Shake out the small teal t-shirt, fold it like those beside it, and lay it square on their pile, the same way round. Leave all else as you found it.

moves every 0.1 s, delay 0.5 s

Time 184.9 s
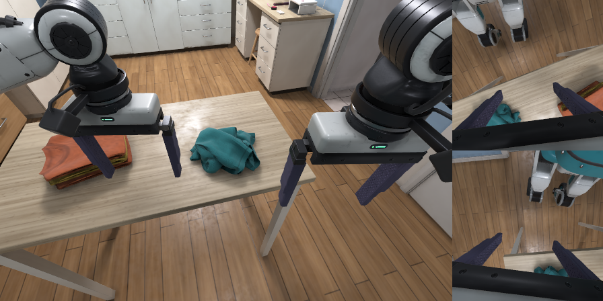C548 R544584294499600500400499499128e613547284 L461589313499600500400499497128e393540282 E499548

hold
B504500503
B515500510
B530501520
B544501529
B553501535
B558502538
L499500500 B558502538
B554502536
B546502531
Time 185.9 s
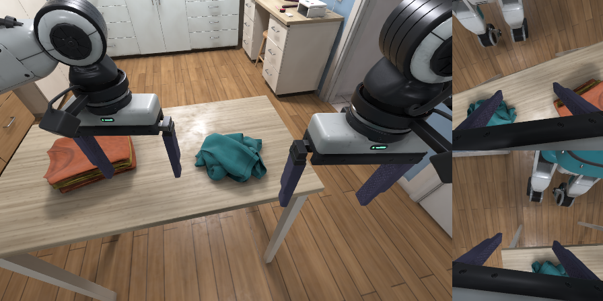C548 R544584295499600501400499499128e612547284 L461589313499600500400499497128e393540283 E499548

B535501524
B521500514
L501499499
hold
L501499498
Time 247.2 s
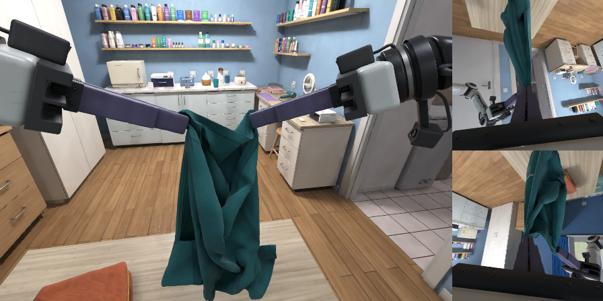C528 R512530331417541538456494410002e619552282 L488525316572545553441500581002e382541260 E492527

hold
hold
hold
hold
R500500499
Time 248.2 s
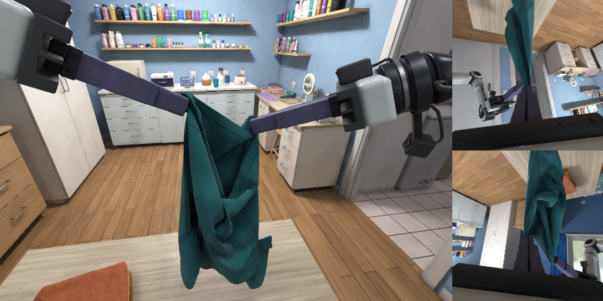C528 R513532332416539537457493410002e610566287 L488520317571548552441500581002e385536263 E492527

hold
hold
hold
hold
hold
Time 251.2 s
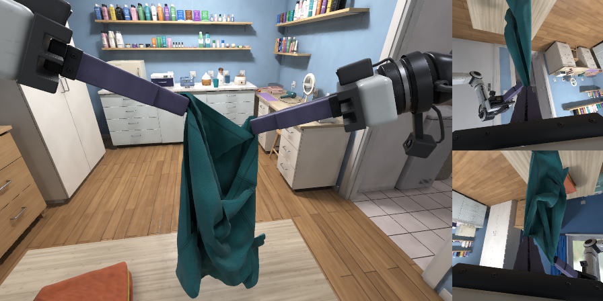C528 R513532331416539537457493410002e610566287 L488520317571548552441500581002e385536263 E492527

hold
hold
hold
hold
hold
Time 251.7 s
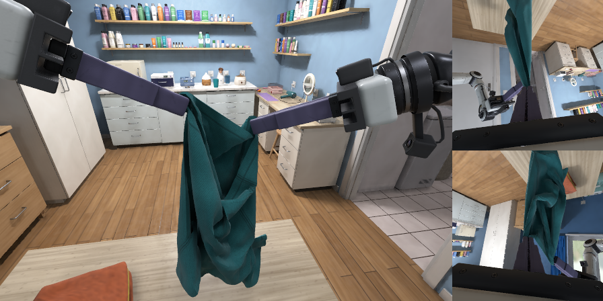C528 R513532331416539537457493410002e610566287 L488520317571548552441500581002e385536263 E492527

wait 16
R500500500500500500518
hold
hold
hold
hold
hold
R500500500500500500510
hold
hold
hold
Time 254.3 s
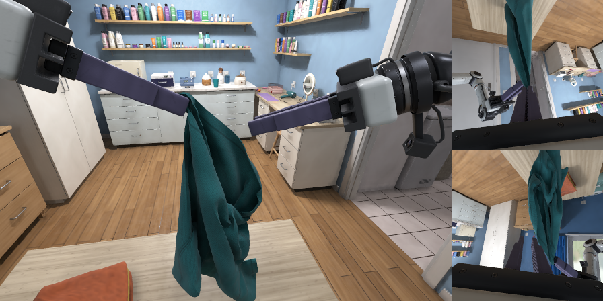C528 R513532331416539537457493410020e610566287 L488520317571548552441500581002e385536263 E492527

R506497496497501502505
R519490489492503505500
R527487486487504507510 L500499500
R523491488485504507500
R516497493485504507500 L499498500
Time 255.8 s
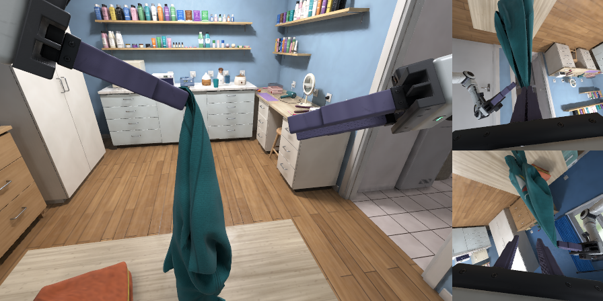C528 R528532324412536532452445431045e621569275 L488518317570550552440500580002e386534264 E492527

R502514496485504506500 L500493501
R501513496485503506500 L501494500
R500513496484503506500 L501495500
R500513497484503505500 L500495501500500501500
R500512497484503505500 L501495501
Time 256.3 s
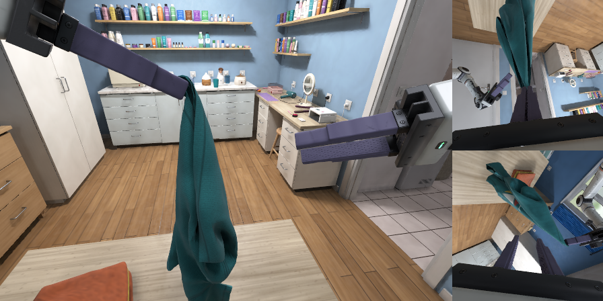C528 R531540323410532529457422454045e624576267 L489514318569550552440500580002e388531265 E492527

R501512497484503505500 L501495500
R501514497484502505500 L500494500
R500514497484502505500 L500494500
R499513498484503505500 L501494501
R500512498484503505500 L501494501499500501500
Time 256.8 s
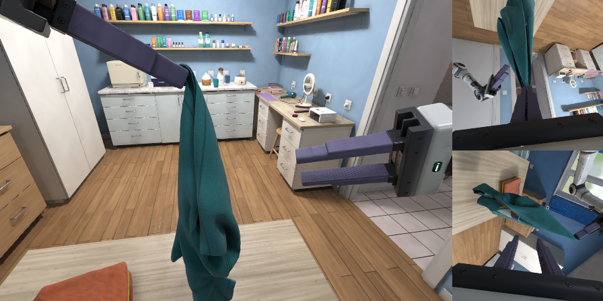C528 R531548321408530526465408483045e625580261 L489511318569551551440500580002e390529266 E492527

R501512497484503505500 L500495501
R501511497484503505500 L500496501
R500511497485503505500 L500496501
R499511498485503505500 L500496500
R499511497484503505500 L501497500
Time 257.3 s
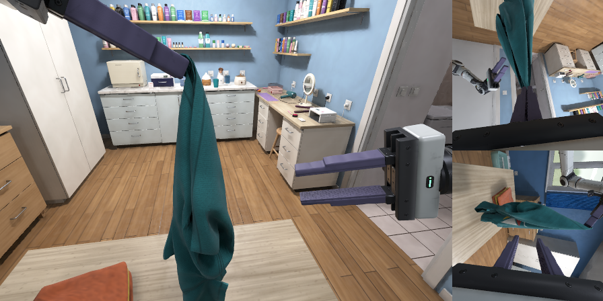C528 R531555320407528522474404514045e625583256 L489508318569552551440500580002e391527267 E492527

R500510497484503505500 L501498500500500501500
R500509497484503504500
R499509498484503503500
R499509498484504503500
R498509498484504503503
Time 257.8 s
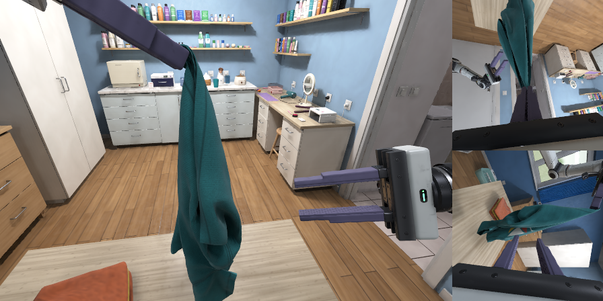C528 R532561318405525519485411543045e626586251 L489506319568553550440500580002e393525267 E492527

R497508498484504503500
R496508499483504503500
R497507498483504503500
R497507498484504503494e506492495
R496508498484504503500e506492496
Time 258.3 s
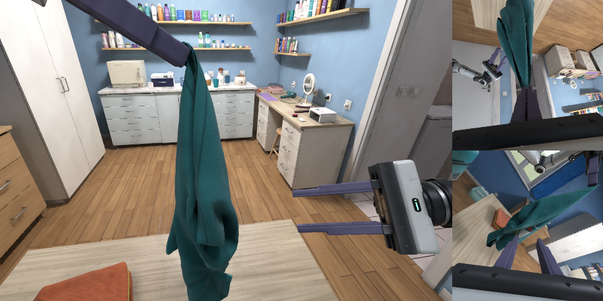C528 R531566317404524518494426567045e627586247 L490505319568553550440500580002e393524268 E492527

R495508498484504503500e504494497
R494507498484504503504e503495498
R494506498484504502500e503495499
R494506498484504502500e503494500
R494506498484504503500e504493499
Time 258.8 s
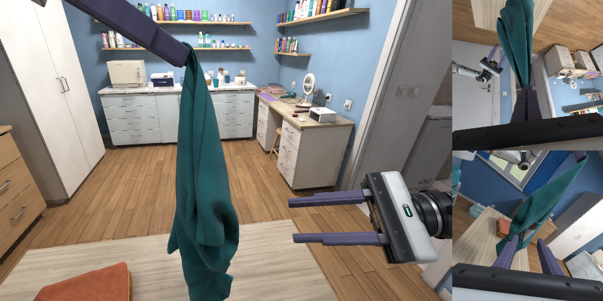C528 R529571316404524518505453588048e629584244 L489505319568553550440500580002e393524267 E492527

R494506498484504503500e504493499
R495504499487504502500
R497502499494502501503
hold
hold
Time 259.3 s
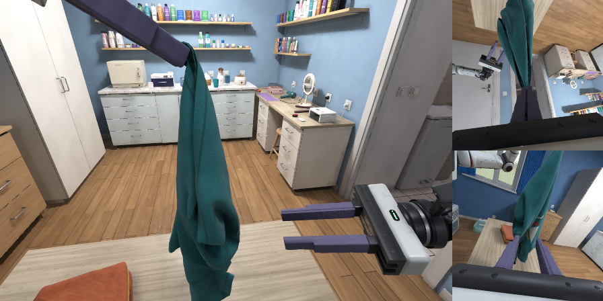C528 R526574315405525518514483598042e631581244 L489505319568553550440500580002e393524268 E492527

R500499500500500500500
R500500500500500500495
hold
hold
hold
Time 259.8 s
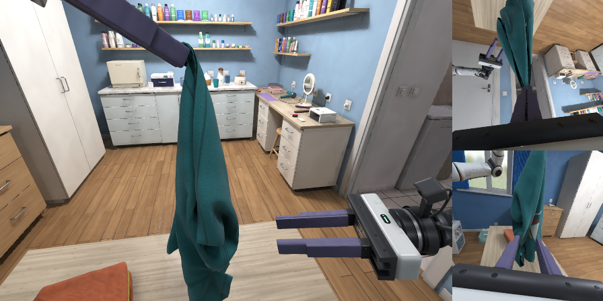C528 R524576314405525518519501598042e632578243 L489505319568553550440500580002e393524268 E492527

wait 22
L500500499496497499500
L499500499492494497500
L500500499489493496500
L500500499487492496500
L500500499485490496500
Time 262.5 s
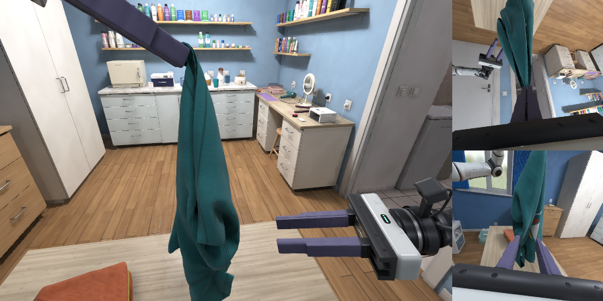C528 R524576314405525518519501598040e632578243 L489505319568553550440500580002e393524268 E492527

L500500500485490496500
L499500500486491496500
L499500500486491496500
L500500499486490496500
L500500499485490496500
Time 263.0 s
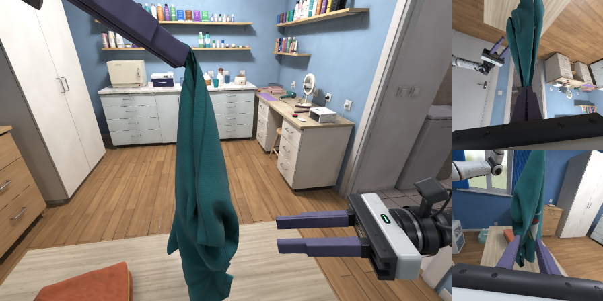C528 R524576314405525518519501598040e632578243 L489505318566558549433515572002e395521268 E492527

L500500500486490497500
L500500500487489497500
L501500499487488497500e506488497
L500500499487488498500
R500499500 L500500499487488498500
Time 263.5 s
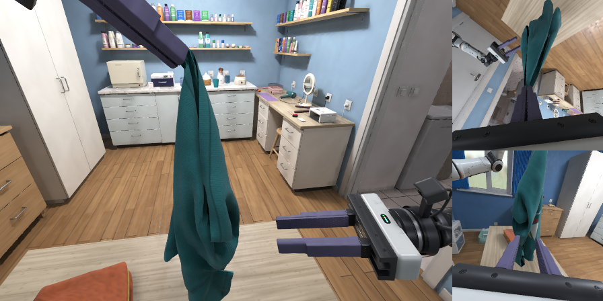C528 R524576314405525518519501598040e632578243 L489505319562565544424536554002e399516269 E492527

L500501500487488498500
L500501500488488498500
L500500499488488498500
L500500499487488497500
L500500499488487497500
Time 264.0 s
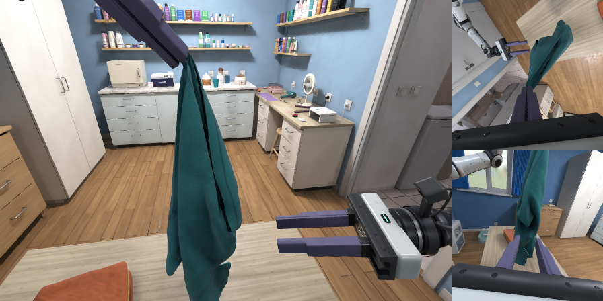C528 R524576314405525518519501598040e632578244 L489505319558572538418552525002e403511268 E492527

L500500499489487497500
L500500499489486497500
L500499500490486497500
L500499500490486497500
L500500500490486497500
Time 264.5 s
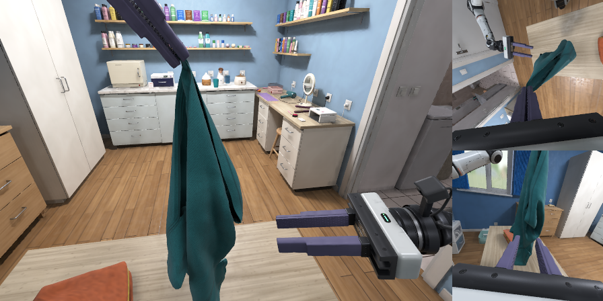C528 R524576314405525518519501598040e632578244 L489505319553579532419557493002e408506269 E492527

L500500499490486497500
L500500499490486497500
L500500500490485497500
L500501500490485497500e502494497
L500501499490486496500
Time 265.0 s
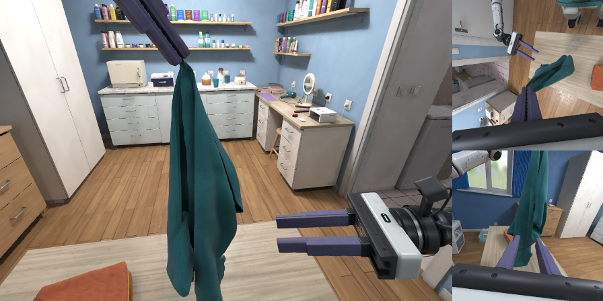C528 R524576314405525518519501598040e632578244 L489505319549582528430557457002e410503269 E492527

L499499499491486495500
L499499500492485496500
L500499500492485496500
L501500499492485495500
L500500500492485495500
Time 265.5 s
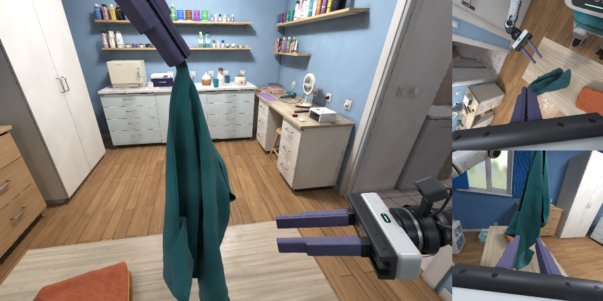C528 R524576314405525518519501598040e632578244 L488506319547585525449549429002e413501268 E492527

R500500500 L499500500492485496500
L500500499492486496500
L500500499493488496500
L500499499495491497500
L500499499497493498500
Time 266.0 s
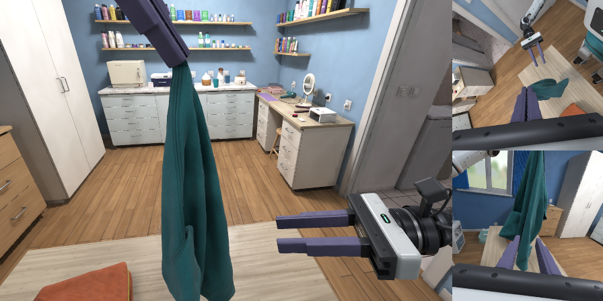C528 R524576314405525518519501598040e632578244 L488506318547585524473540413002e412500267 E492527

L500500500498496499500
hold
L500500500
hold
hold
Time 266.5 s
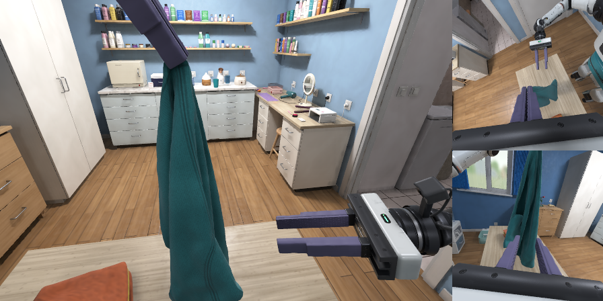C528 R524576314405525518519501598040e632578244 L488506318547585524501527404002e412499266 E492527

hold
hold
hold
hold
hold
